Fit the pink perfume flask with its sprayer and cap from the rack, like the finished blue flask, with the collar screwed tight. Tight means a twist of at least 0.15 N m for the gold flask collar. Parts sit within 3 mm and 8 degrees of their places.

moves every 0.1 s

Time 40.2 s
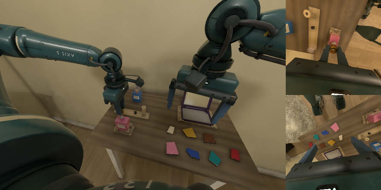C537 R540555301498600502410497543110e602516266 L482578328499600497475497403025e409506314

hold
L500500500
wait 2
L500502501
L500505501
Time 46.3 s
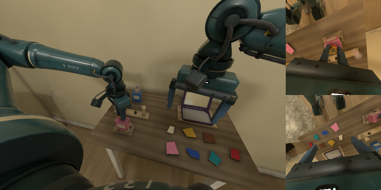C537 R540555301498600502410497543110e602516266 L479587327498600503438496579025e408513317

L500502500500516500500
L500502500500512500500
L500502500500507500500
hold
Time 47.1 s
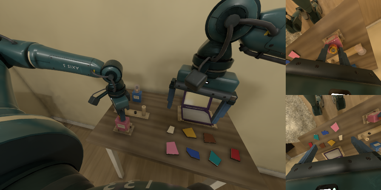C537 R540555301498600502410497543110e602516266 L479587328498600503452497587035e408514317

hold
L500500500500498500500
L501500500500492500500
L501500500500485500500
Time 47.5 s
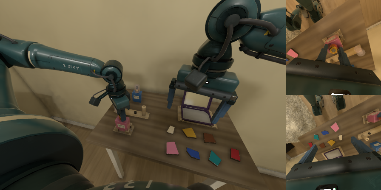C537 R540555301498600502410497543110e602516266 L479587327498600503444497583035e408513317

L501500500500475500500
L500500500500464500500
L500500500500454500500
L500500500500448500500e501497499
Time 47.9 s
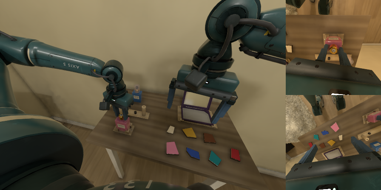C537 R540555301498600502410497543110e602516266 L480587327497600501408497538035e409511317

L500500500500446500500
L500500500500445500500
L500500500500445500500
L500500500500445500500e501495499
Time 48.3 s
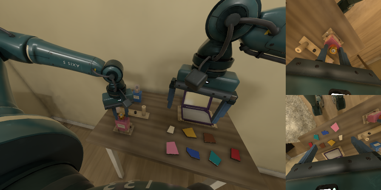C537 R540555301497600502410497543110e602516266 L481587327497600498410496457035e410508316

L500500501500445500500
L500501501500445500500
L500500500501445500500
L500499500501445500500
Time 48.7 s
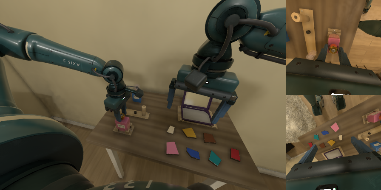C537 R540555301498600502410497543110e602516266 L481587328499600497471497404035e412505315

L500500500500445499500e502494498
L500500500500444499500
L500500500500445500500
L500500499500445500500
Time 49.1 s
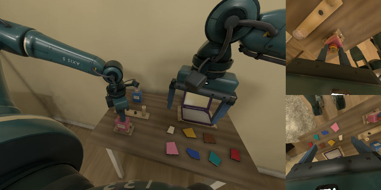C537 R540555301498600502410497543110e602516266 L481587329502600498552497415035e413502314

L500500500500445500500
L499500500500445500500e506490496
L500500500500445500500
L500500499500445500500
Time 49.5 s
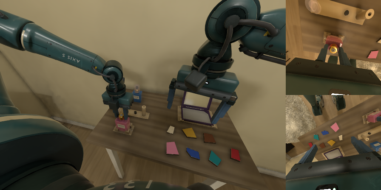C537 R540555301498600502410497543110e602516266 L480587330503600500598497482035e416496312

L500499500500445500500
L500499500500445500500e504494497
L500500500500445500500e501499500
L500501500500447500500e499503501
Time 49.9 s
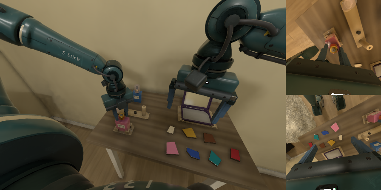C537 R540555301498600502410497543110e602516266 L479587329502600503580497561035e419493311

L500500500500452500500
L500500500500459500500e505493498
L500500500500470500500
L500501500500481500500
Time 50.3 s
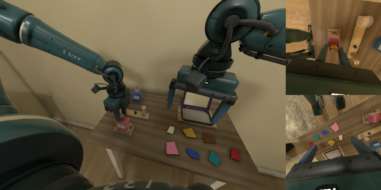C537 R540555301498600502410497543110e602516266 L479587329501600503536497593035e420491310

L500500500500491500500
hold
hold
L500500500500500500496
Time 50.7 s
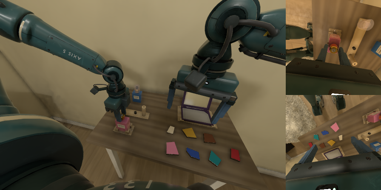C537 R540555301498600502410497543110e602516266 L479587329501600503532497595035e421490310

L500501500
L500501500500500500495
hold
L500500500500500500495
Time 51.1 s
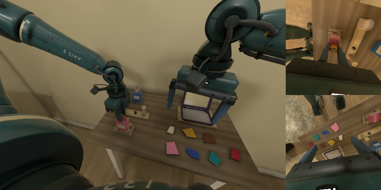C537 R540555301498600502410497543110e602516266 L479587329501600503532497595026e421490310

hold
L500500500500500500495
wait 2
L500500500500503500500
L500501500500509500500
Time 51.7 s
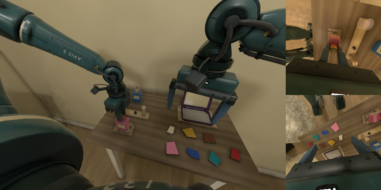C537 R540555301498600502410497543110e602516266 L479587329501600503535497594025e421490310

L500502500500517500500
L500502500500525500500
L500502500500531500500
L500502500500533500500
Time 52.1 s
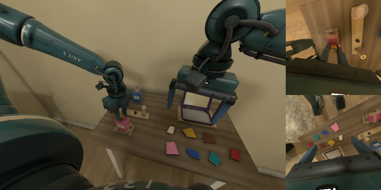C537 R540555301498600502410497543110e602516266 L479587329502600503568497573025e419493311

L500502500500532500500
L500502500500532500500
L500502500500533500500
L500502500500533500500
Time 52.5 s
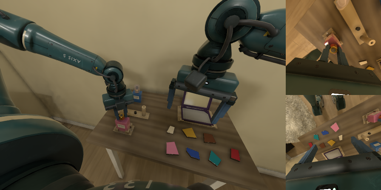C537 R540555301498600502410497543110e602516266 L479587330503600502595497533025e417496313

L500502500500532500500
L500502500500532500500
L500502500500533500500
L500501500500533500500
